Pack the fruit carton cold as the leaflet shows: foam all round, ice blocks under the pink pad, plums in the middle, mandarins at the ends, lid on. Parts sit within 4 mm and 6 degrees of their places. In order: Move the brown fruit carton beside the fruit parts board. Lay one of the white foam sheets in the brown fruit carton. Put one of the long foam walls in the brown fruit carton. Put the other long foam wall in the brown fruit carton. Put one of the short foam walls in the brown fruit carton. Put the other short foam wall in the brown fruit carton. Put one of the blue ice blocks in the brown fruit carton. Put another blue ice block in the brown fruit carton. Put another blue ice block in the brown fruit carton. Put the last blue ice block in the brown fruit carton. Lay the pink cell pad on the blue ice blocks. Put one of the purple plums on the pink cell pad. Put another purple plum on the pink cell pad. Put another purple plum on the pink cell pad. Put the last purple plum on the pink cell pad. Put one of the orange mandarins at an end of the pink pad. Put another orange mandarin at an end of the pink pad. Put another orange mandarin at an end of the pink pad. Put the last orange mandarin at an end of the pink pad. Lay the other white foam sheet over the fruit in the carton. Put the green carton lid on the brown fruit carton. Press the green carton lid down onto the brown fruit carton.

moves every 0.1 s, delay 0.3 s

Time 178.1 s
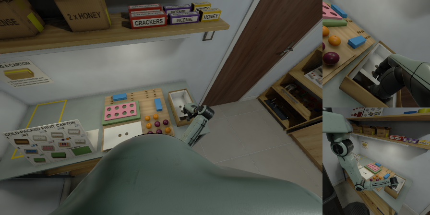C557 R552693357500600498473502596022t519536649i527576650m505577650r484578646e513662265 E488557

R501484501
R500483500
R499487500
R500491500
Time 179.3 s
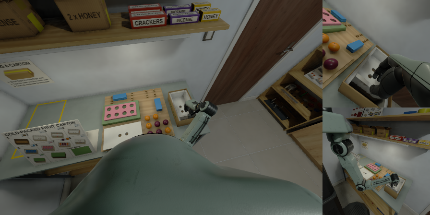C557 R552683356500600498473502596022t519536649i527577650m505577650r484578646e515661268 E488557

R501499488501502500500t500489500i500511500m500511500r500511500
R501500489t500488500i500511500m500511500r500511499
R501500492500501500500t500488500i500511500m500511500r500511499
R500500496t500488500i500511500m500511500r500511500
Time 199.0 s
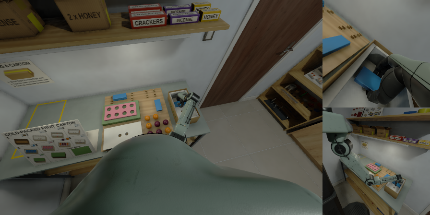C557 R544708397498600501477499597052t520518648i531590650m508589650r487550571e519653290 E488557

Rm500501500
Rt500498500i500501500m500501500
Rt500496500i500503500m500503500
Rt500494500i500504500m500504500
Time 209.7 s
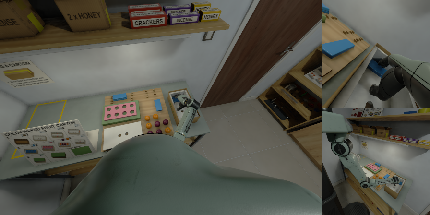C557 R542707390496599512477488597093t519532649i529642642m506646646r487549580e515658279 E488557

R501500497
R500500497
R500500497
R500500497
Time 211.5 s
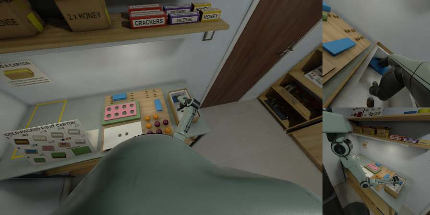C557 R543707388497600507477493597093t519532649i529642642m506647646r487549580e515658279 E488557

R501502498m497499501
R501502497m497498501
R500501497m497497502
R501501497m498494503
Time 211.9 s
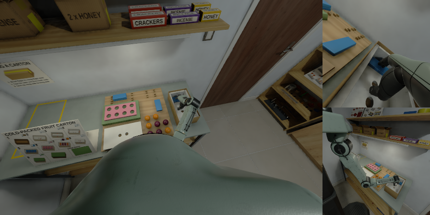C557 R543707389498600505477495597093t519532649i529642642m506647646r487549580e515657281 E488557

R501501497m500493503
Rm503491503
R500502498m504491503
R500502497m506491502
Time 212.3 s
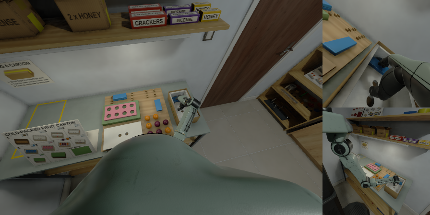C557 R543707388498600505477495597094t519532649i529642642m503649646r487549580e515658280 E488557

Rm505493502
Rm503495501
Rm499500500
Rm496503500
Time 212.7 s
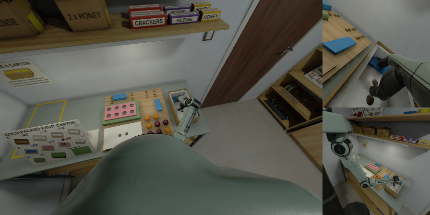C557 R544707387498600505477495597092t519532649i529642642m507645647r487549580e515658279 E488557

Rm493504500
R500504500m491503500
R500505500m492503499
R500506500m495501500
R500507500m501498501
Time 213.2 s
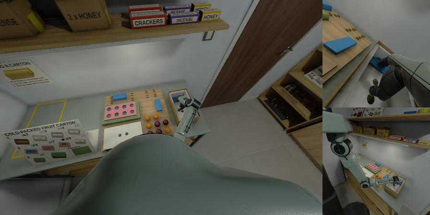C557 R544707387498600505477495597093t519532649i529642642m504648646r487549580e515658279 E488557

Rm507493502
Rm510492503
R500505498m510490503
R499506496m510486505
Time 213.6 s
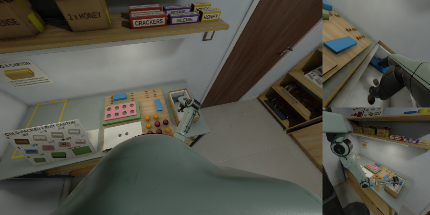C557 R544708387498600506477494597095t519532649i529642642m500651645r487549580e515658279 E488557

R499506496m507484505
R499506495m503485505
R499506495m497487505
R500506495m491489505
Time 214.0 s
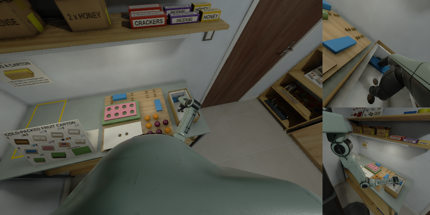C557 R544708386498600507478493597093t519532649i529642642m510648645r487549580e514659278 E488557

Rm490491505
R501506497m490491505
Rm490490505
hold
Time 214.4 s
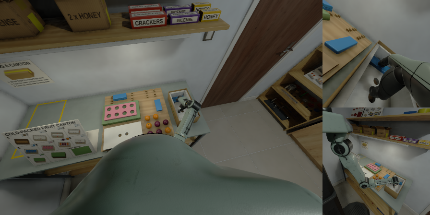C557 R544708385498600507477493597093t519532649i529642642m508647645r487549580e514659277 E488557

Rm495488504
Rm500489503
Rm505491502
R502507497m509492502
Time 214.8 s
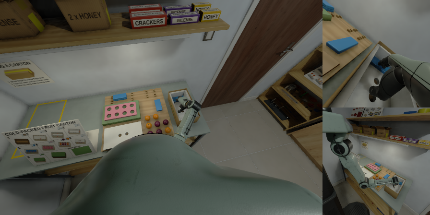C557 R544708385498600507476492597093t519532649i529642642m500648647r487549580e514659277 E488557

R501507496m510491502
R500506496m510489503
R499506495m507488504
R499507495m501489505
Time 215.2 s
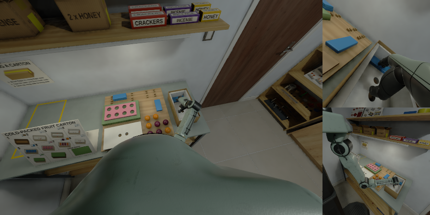C557 R544708385498600507477493597092t520534648i529642642m505648645r487549580e514659277 E488557

R498507495m495492505
R498507494m490494505
R499507494m490493505
R500507495m490490505
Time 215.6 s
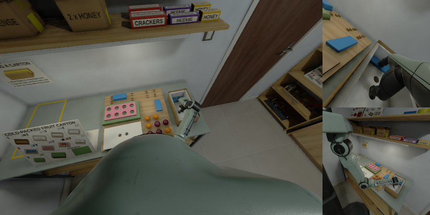C557 R545708384498600507477493597092t519533648i529642642m511647645r487549580e514659276 E488557

R500507496m491486505
Rm494487504
Rm499489503
Rm506490503
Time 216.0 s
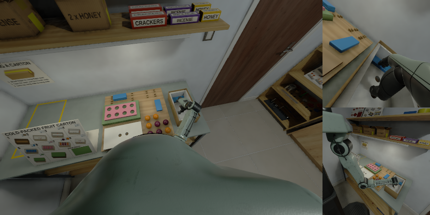C557 R544708382498600507476493597093t518533648i529642642m502650646r487549580e514660275 E488557

Rm510490503
Rm510489503
R498507497m510487504
R497507496m509485505
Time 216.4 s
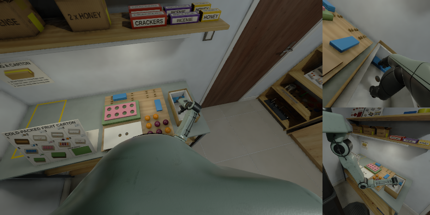C557 R544708382498600507477493597092t520534648i529642642m501649645r487549580e513660275 E488557

R495507496m506487505
R495507496m501490505
R495508496m495492505
R495508496m491493505
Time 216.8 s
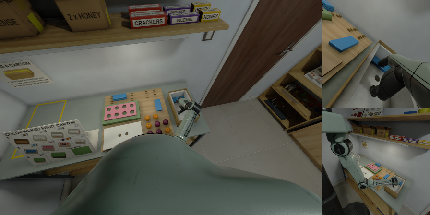C557 R544708382498600507478492597092t519533648i529642642m510646645r487549580e513660274 E488557

R495508496m490492504
R496508497m490491504
R497507498m494490503
R498507498m500492502
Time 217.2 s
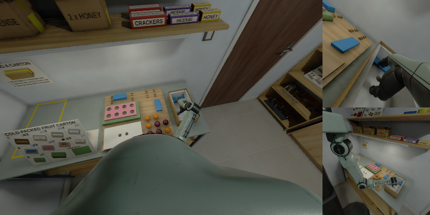C557 R542708381498600508477492597093t519532648i529642642m504648647r487549580e512661273 E488557

Rm506494501
R500507498t501500500m510494501
Rm510492502
Rm510490503
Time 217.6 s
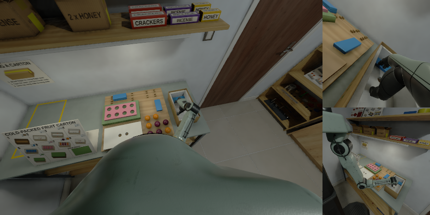C557 R541708380498600507477492597094t518532648i529642642m499648646r487549580e512661272 E488557

Rm509489505
R498503498m507490505
R499498499m502493505
R501495505496499500500m495493505
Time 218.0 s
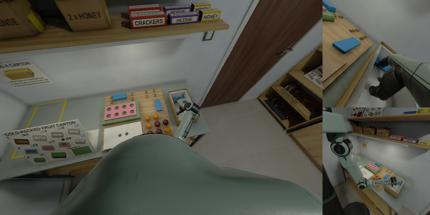C557 R542708380498600507478493597093t520532648i529642642m508647644r487549580e512661272 E488557

R503493511496499500500m490496503
R505494515496500499500m490501500
R507496518496500499500m490507495
R506499516497500499500m499506496
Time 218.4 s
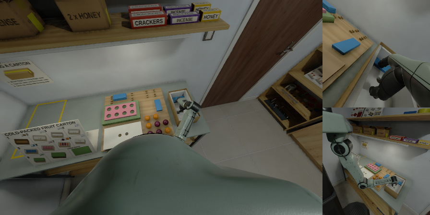C557 R542706381498600504477495597090t519532649i529642642m509641649r487549580e512660274 E488557

R504501511498500499500m503503497
R502504505m506501500
R500506501
R499507498
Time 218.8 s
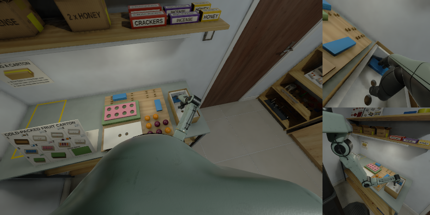C557 R544705388499600499477501597093t519532648i529642642m500647646r487549580e516657282 E488557

R498508498m502498501
R497509498m503496502
R496509496m504493503
R495509495m505491504
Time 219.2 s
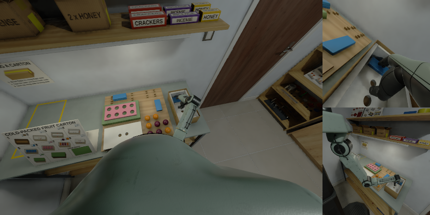C557 R545706389499600500477500597094t519532648i529642642m504649645r487549580e516656284 E488557

R495508495m506487505
R495507495m506484506
R495507495
R495507494m503484505
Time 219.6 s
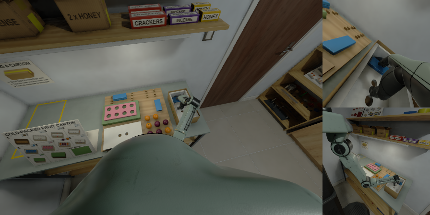C557 R544707388500600503478497598095t519532649i529642642m505650644r487549580e515657281 E488557

R495507494m501484505
Rm499485505
Rm497487505
Rm497489505
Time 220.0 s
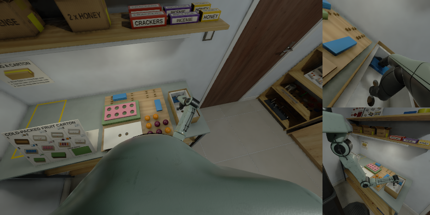C557 R543707387500600503478497598093t519532649i529642642m508647645r487549580e514658280 E488557

Rm497490505
Rt501508500m497491505
Rt503524495m498491504
Rt506535486m500491504
Rt507535483m501491503
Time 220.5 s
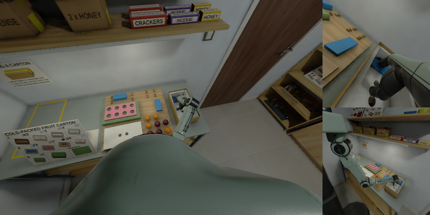C557 R542707387499600503477497597093t519532649i529642642m504646646r487549580e514658280 E488557

Rt507530481m503491502
Rt506524481m503492502
Rt505520483m503491502
R499507498495500500500m502491503
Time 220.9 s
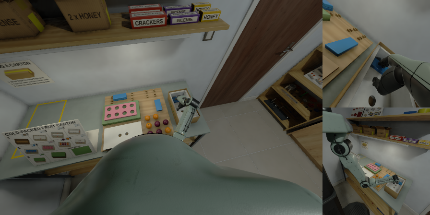C557 R542707387499600503477497597060t525565637i529642642m504647647r487549580e514658280 E488557

Rm502490504
Rm501491505
Rt500501499m500493505
Rm499494505
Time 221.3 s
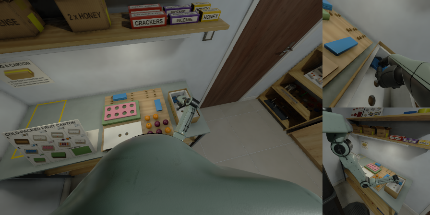C557 R542707387499600503477497597033t531592617i529642642m506647645r487549580e514658280 E488557

Rm498493505
R499508498m498492504
R499510498497500500500t496500499m498491503
R499512499499500501500t494500500m498494501
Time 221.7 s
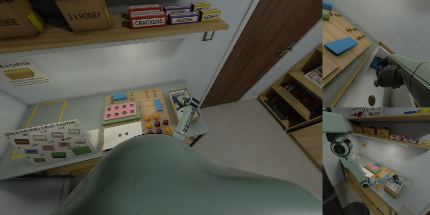C557 R542707387499600503477497597031t532594615i529642642m506648646r487549580e514658280 E488557

R500513499500500501500t494499501m499497500
R500514498501500501500m500498499
R500514499502500501500t498497502m501497499
R499514500503500502500t498497503m501495501
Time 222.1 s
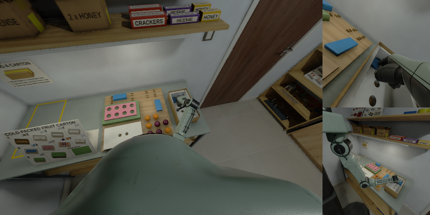C557 R542707387498600506477494597031t529594614i529642642m504647647r487549580e514659278 E488557

R499513500503500502500t500498502m502493504
R499513499503500501500t505500499i501506496m502494505
R499513499503500501500t507502497m502494505
R498512499501500501500t506503496i501506496m501494505
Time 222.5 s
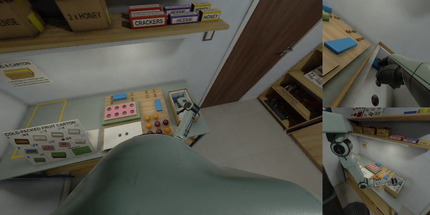C557 R542710387496599515478484596034t525592617i529642642m505648643r487549580e513660274 E488557

R497510499499499501500i501505497m501493505
R496509498t501501500i500502499m500492505
R496509497i499500500m500491504
R495508497i500498501m501490503
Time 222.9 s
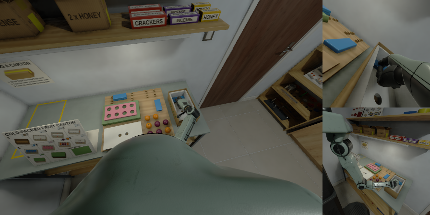C557 R542712387494597525478475594034t531593615i529643641m506648646r487549580e512661271 E488557

R495508496t499500500m502492502
R495508496t496501499m504493502
Rt494501499m507491503
Ri499500500m508488504
